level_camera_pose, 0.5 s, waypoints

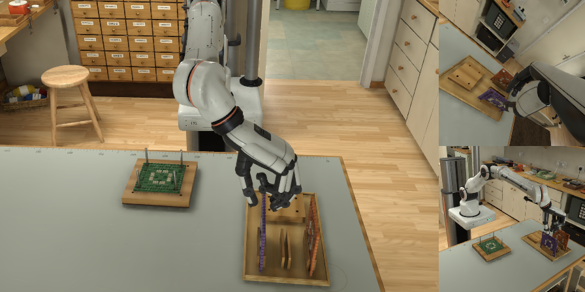R 98 604 691, -1 99 -12, 100 0 -8, 24, tips 21 44 177, 34 89 178, 9 89 178, -14 57 94, -30 56 84. Base. Camera 772, 0 56 83, 100 -1 0
R525651423499599488600500492024t500500500i500500500m500500500r500500500l500500500 B500500500

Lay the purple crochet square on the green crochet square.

R525663422499599488600500492024
